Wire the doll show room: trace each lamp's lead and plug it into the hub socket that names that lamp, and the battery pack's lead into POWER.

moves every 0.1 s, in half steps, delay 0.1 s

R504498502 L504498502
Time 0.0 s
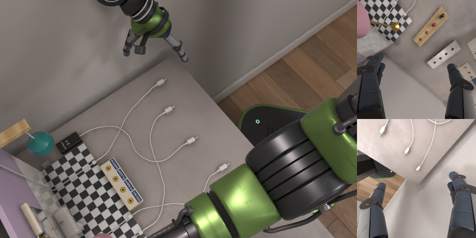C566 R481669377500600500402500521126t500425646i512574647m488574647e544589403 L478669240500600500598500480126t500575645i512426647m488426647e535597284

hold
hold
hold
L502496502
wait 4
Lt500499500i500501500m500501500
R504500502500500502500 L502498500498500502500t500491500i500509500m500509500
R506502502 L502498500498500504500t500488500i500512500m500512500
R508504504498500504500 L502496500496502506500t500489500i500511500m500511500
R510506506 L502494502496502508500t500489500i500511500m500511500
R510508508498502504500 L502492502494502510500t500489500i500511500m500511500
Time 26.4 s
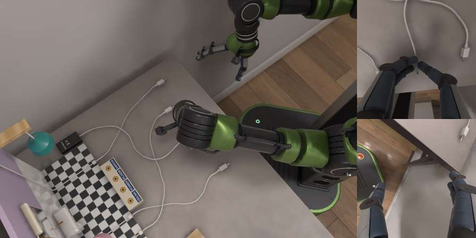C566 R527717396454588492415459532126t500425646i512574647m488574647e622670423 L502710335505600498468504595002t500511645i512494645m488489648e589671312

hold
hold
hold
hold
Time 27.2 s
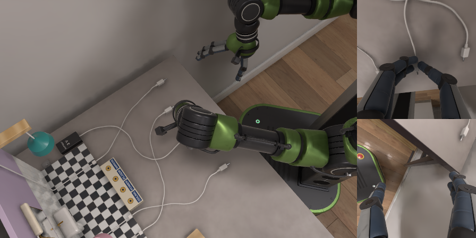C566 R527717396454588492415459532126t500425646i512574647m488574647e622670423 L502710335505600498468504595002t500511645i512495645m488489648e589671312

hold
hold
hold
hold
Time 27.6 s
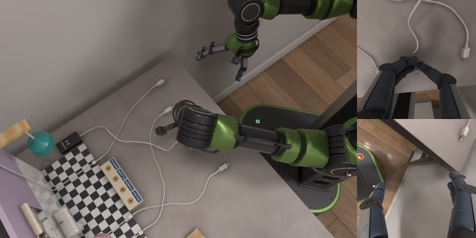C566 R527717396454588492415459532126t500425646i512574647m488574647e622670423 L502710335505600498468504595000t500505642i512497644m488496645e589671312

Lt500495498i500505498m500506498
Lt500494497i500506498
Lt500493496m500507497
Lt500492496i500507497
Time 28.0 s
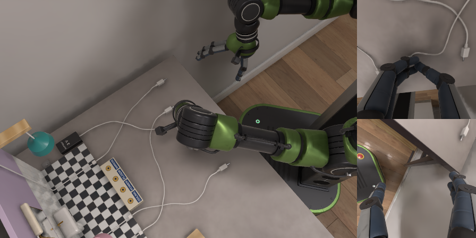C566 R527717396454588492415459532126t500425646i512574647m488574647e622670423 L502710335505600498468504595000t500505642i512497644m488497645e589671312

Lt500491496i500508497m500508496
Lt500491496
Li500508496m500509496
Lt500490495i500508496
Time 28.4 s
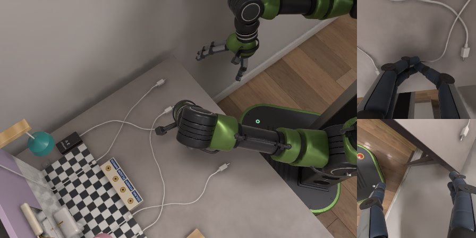C566 R527717396454588492415459532126t500425646i512574647m488574647e622670423 L502710335505600498468504595000t500504642i512498645m488498645e589671312

hold
Li500508496
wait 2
Lt500498500i500501500m500501500
Lt500516507i500487505m500483507
Lt500545510i500449508m500451508
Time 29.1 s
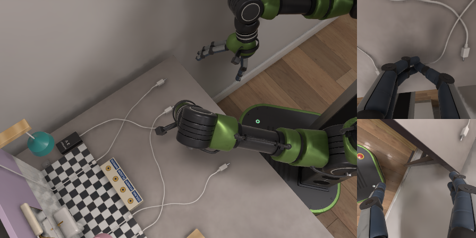C566 R527717396454588492415459532126t500425646i512574647m488574647e622670423 L502710335505600498468504595000t500505643i512497645m488497646e589671312

Lt500565503i500436503m500438503
Lt500554497i500446498
Lt500531494i500470494m500472495
Lt500514495i500485495m500483494
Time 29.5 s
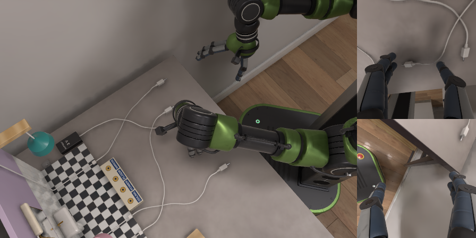C566 R527717396454588492415459532126t500425646i512574647m488574647e622670423 L502710335505600498468504595111t500566649i512437650m488439651e589671312

Lm500490496
hold
R502492500 L502492500
R502476500e500482500 L502476500e498482500
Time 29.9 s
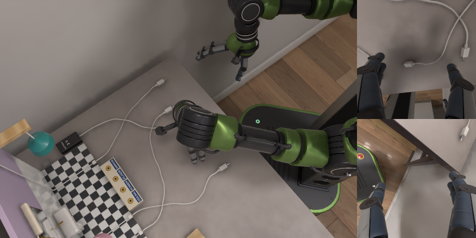C566 R527717396454588492415459532126t500425646i512574647m488574647e622670423 L502710335505600498468504595126t500575645i512427647m488427647e589671312

R502456500e500464500 L502456500e498464500
R502438500e500448500 L502438500e498448500
R502436500e500442500 L502434500e498442500
R502436500e500442500 L502436500e498442500
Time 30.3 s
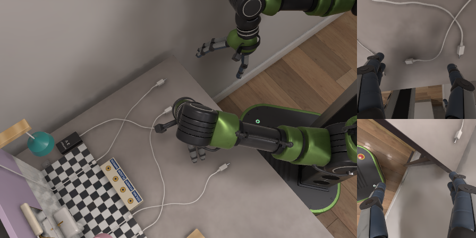C566 R527710396454588492415459532126t500425646i512574647m488574647e622663423 L502703335505600498468504595126t500575645i512427647m488426647e589664312

R502438500e500442500 L502438500e498442500
R502446500e502442500 L502446500e500442500
R502462500e502450500 L502462500e502450500
hold
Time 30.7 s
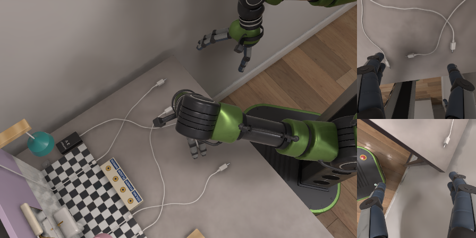C566 R527701396454588492415459532126t500425646i512574647m488574647e622654423 L502694335505600498468504595126t500575645i512427647m488426647e589655312

hold
hold
hold
L502500500500504502500t500494500i500505500m500505500
L504506500500510502500t500487500i500512500m500512500
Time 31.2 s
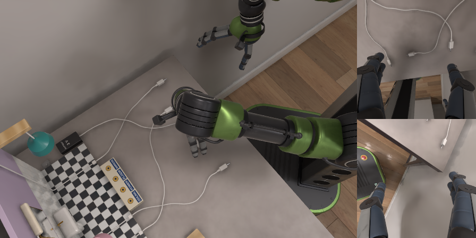C566 R527699396454588492415459532126t500425646i512574647m488574647e622652423 L502693335505600498468504595126t500575645i512427647m488426647e589654312

L506512498502516504500t500488500
L506516498502520504500t500488500i500511500m500511500
L506520496502524504500t500488500i500511500m500511500
L506522496502528504500t500488500i500511500m500511500
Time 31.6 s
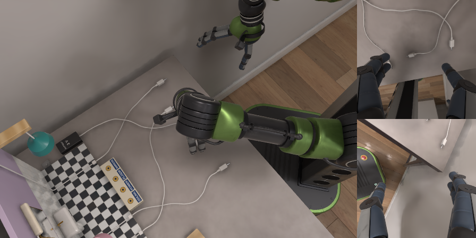C566 R527699396454588492415459532126t500425646i512574647m488574647e622652423 L502694335503600498474503597105t500562646i512439647m488439647e590654312

L508524496502530504500t500488500i500511500m500511500
L508526498502532506500t500488496i500511498m500511498
L510526498502534506500t500488491i500511494m500511494
L510528500502536506500t500487486i500512489m500512489
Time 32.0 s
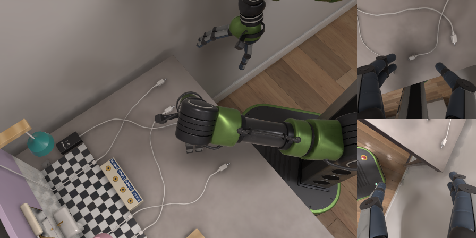C566 R527699396454588492415459532126t500425646i512574647m488574647e622652423 L503699335500600499492501600073t500545644i512455646m488454646e590654312

L510530498504538506500t500488488i500512486m500513486
L508532498504540506500t500489492i500511489m500511489
L510532496504540506500t500489496i500510494m500510494
L510532494502540506500t500491499i500510498m500509498
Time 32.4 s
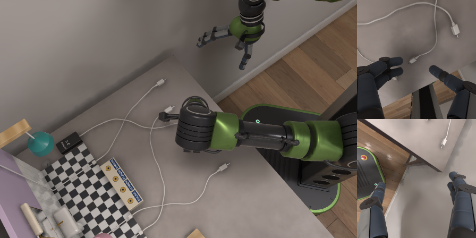C566 R527699396454588492415459532126t500425646i512574647m488574647e622652423 L504703334497600501512500599043t500530630i512470632m488470632e590654312

L512530494502540506500i500506499m500506499
L510530496502540506500t500495500i500505500m500505500
L508526498504538506500t500496500i500505500m500505500
L508524498504538506500t500497498i500502499m500502499
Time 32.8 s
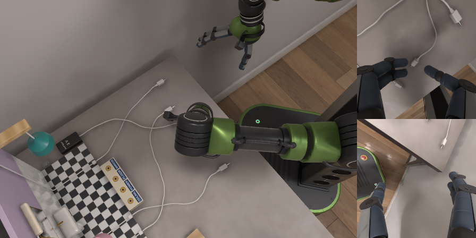C566 R527699396454588492415459532126t500425646i512574647m488574647e622652423 L505708334494600503531499595028t500522630i512477631m488477631e589654312

L506520498504536506500t500490495i500507497m500507497
L508520498502536506500t500497499i500502499m500502499
L506516498502534506500t500494497i500505498m500505498
L508514498502532506500t500505503i500499502m500499502
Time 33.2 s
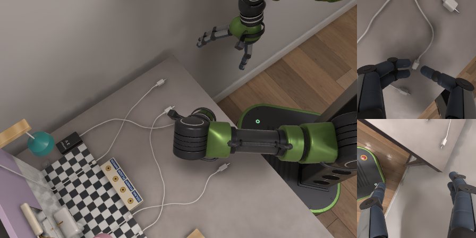C566 R527699396454588492415459532126t500425646i512574647m488574647e622652423 L506712334492599506550499587015t500515627i512483629m488482629e588654312

L508508498502528504500
L508504498502526504500
L508502498502522504500
L506500500502518504500
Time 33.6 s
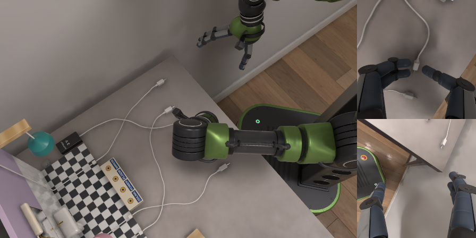C566 R527699396454588492415459532126t500425646i512574647m488574647e622652423 L507714333490599509563499577020t500519629i512482631m488482631e587654312

L504500500500512502500
hold
hold
hold
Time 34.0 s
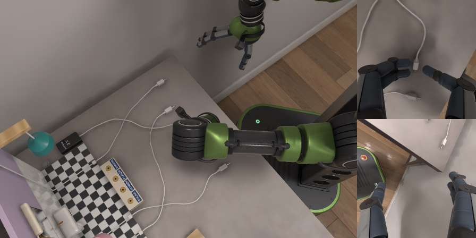C566 R527699396454588492415459532126t500425646i512574647m488574647e622652423 L507714333490599510569500572021t500520630i512482631m488482631e587654312

L502504500
L502510498502500502500
L502516498502502504500
L502518498504502504500
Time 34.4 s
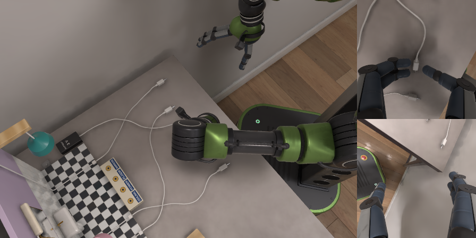C566 R527699396454588492415459532126t500425646i512574647m488574647e622652423 L507715333489599510570500572021t500520630i512482631m488482631e587654312

L502520498504502504500
L502522498504500504500
L502520498504500504500
L504518498
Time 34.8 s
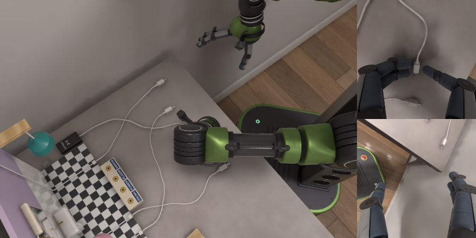C566 R527699396454588492415459532126t500425646i512574647m488574647e622652423 L507718333488598512570500571021t500520630i512482631m488482631e588654312

L504512500502500504500
hold
hold
hold
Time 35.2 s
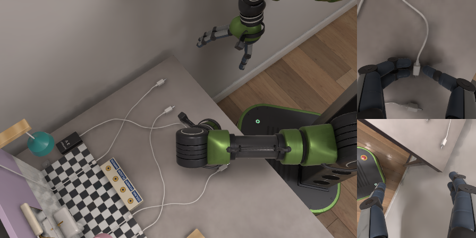C566 R527699396454588492415459532126t500425646i512574647m488574647e622652423 L508720333486598514570500571021t500520630i512482631m488482631e589654312

hold
Lt500495500i500505500m500505500
hold
Lt500495500i500505500m500505500
Lt500495500i500505500m500505500
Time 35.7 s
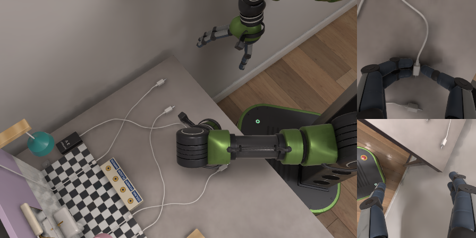C566 R527699396454588492415459532126t500425646i512574647m488574647e622652423 L508720333486598514570500571013t500516630i512486631m488485631e589654312

Lt500495500i500505500m500505500
Lt500499500i500503500m500501500
Lt500498498i500501498m500501498
Lt500496497i500502498m500502498
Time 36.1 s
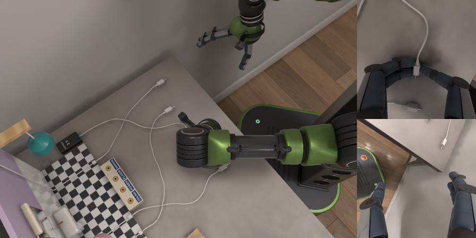C566 R527699396454588492415459532126t500425646i512574647m488574647e622652423 L507720333486598514570500571009t500514631i512488632m488487631e589654312

Li500502498
Li500503499m500503499
hold
hold
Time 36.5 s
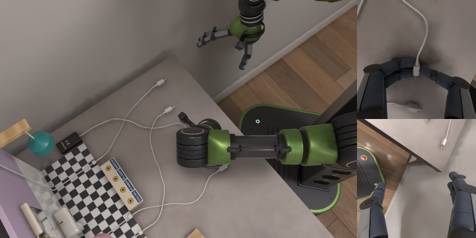C566 R527699396454588492415459532126t500425646i512574647m488574647e622652423 L508720333486598514570500571008t500513629i512488631m488487631e589654312

L500490500
L500482500
L500474500
L502472500
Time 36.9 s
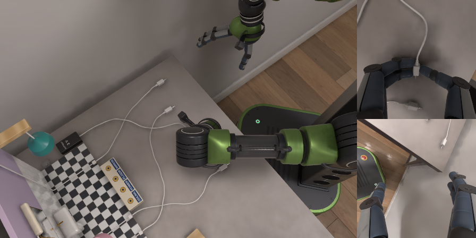C566 R527699396454588492415459532126t500425646i512574647m488574647e622652423 L507719333486598514570500571008t500513629i512488631m488488631e589654312

L502472498
L500474498
L500480498
hold
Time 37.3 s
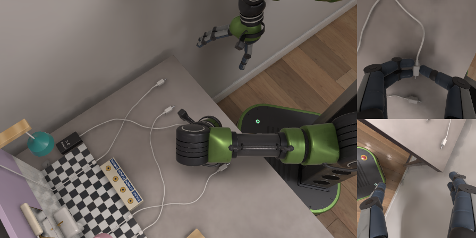C566 R527699396454588492415459532126t500425646i512574647m488574647e622652423 L507714333486598514570500571008t500513629i512488631m488488631e589654312

hold
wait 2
L500494498502498502500
L496490498504494504500
L494486494508490508500
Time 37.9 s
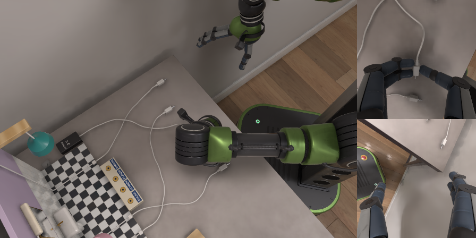C566 R527699396454588492415459532126t500425646i512574647m488574647e622652423 L507714333486598514570500571008t500513629i512488631m488488631e589654312

L494484492508488510500
L492480490510486512500
L490480488510486512500
L486478486512484514500i500504498
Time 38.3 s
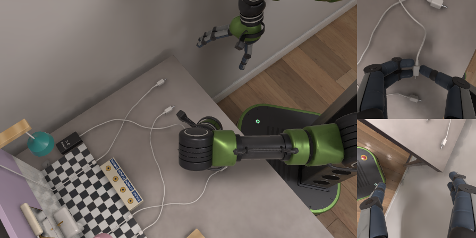C566 R527699396454588492415459532126t500425646i512574647m488574647e622652423 L505711332479596517565500576008t500513629i512488631m488488631e592653313

L484476484512482516500
L482476484512480518500
L480474484512480520500
L476474484512478520500
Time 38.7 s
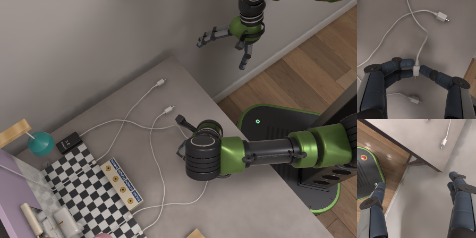C566 R527699396454588492415459532126t500425646i512574647m488574647e622652423 L502707329470593521557500582008t500513629i512488631m488488631e595653314

L472472482512478522500
L470472480512476524500
L468472476512476524500
L466472474512476526500
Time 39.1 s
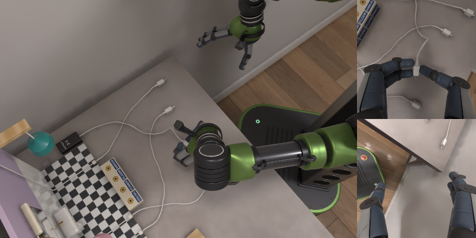C566 R527699396454588492415459532126t500425646i512574647m488574647e622652423 L498704327459588523548500587008t500513629i512488631m488488631e598653315

L464474472510476526500
L462478472510474528500
L458478472508474528500
L456480470508474528500
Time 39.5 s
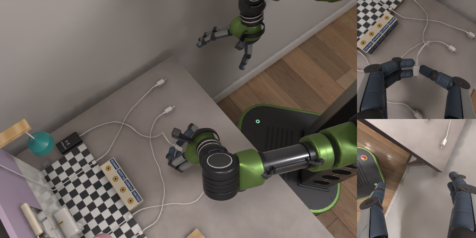C566 R527699396454588492415459532126t500425646i512574647m488574647e622652423 L492700323444580521536500593008t500513629i512488631m488488631e600652316

L454482469506474528500
L454484469506472530500
L454484467506472530500
L454486469504472530500
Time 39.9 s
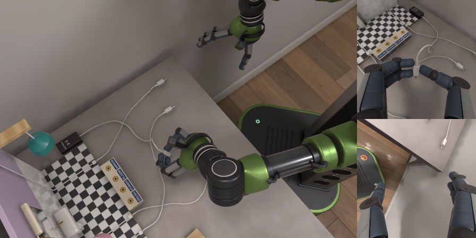C566 R527699396454588492415459532126t500425646i512574647m488574647e622652423 L484696318430570516523501597008t500513629i512488631m488488631e601652317

L452486469502474530500
L454488467502474530500
L454488467500474530500
L456490466500474528500
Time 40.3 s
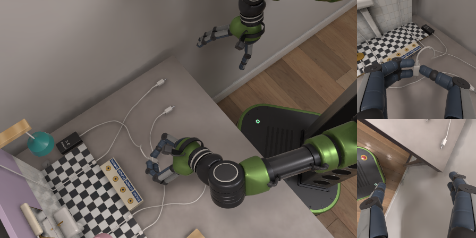C566 R527699396454588492415459532126t500425646i512574647m488574647e622652423 L475694312417556505507501600008t500513629i512488631m488488631e602652318

L460494470498474528500
L462496472498476528500
L466500472498476526500
L468502472496478524500
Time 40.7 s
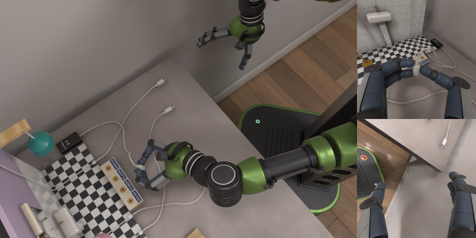C566 R527699396454588492415459532126t500425646i512574647m488574647e622652423 L468693307410543493493502600008t500513629i512488631m488488631e601652317

L470506474496478524500
L472506478496478522500
L474508480496480522500
L476510484494482520500
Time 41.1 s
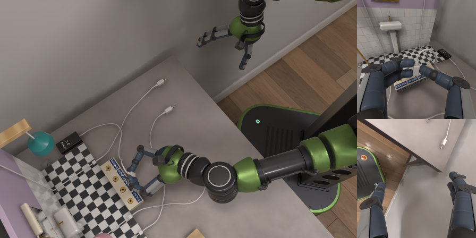C566 R527699396454588492415459532126t500425646i512574647m488574647e622652423 L463693302407531481481502598008t500513629i512488631m488488631e599653316

L478512486494482518500
L480514486494484516500
L482514486496486514500
L486516486496488512500
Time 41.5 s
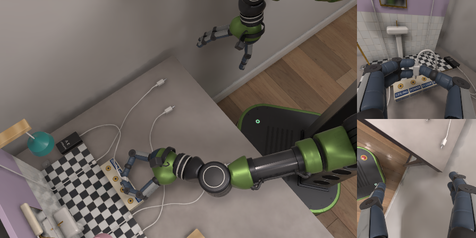C566 R527699396454588492415459532126t500425646i512574647m488574647e622652423 L459695300406521472471502596008t500513629i512488631m488488631e595653314

L488516488496490510500
L490514490
L492514490
L494510492
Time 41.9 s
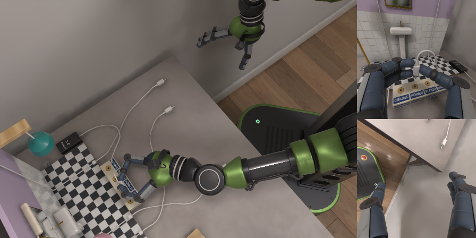C566 R527699396454588492415459532126t500425646i512574647m488574647e622652423 L457697298407516467467502594008t500513629i512488631m488488631e593653314

L496510492
hold
hold
hold
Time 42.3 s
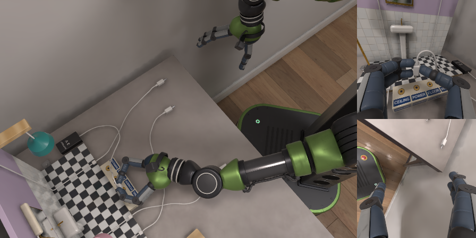C566 R527699396454588492415459532126t500425646i512574647m488574647e622652423 L456699297407515466466502594008t500513629i512488631m488488631e591653313

hold
L500508502
L500516502
L500522504
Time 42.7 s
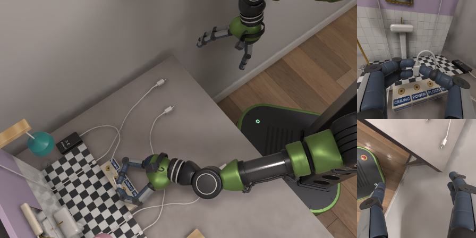C566 R527699396454588492415459532126t500425646i512574647m488574647e622652423 L455700297407515466466502594008t500513629i512488631m488488631e590654313

L502524504
L502524504
L502524504
L500524504
